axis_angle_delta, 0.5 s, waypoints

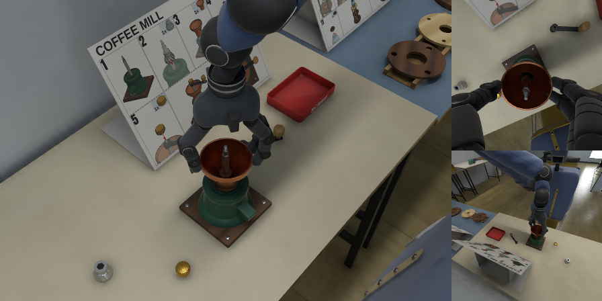R 503 28 169, 0 0 -100, -49 -87 0, 90, tips 0 -59 176, 15 54 178, -15 54 178. Camera 103 434 873, 45 -45 -77, -71 -70 0

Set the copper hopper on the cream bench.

position: 0.0 0.0 0.6; gripper: 7.6; thumb: 0.0 2.0 -0.2; index: 0.0 -1.6 -0.1; middle: 0.0 -1.7 -0.1
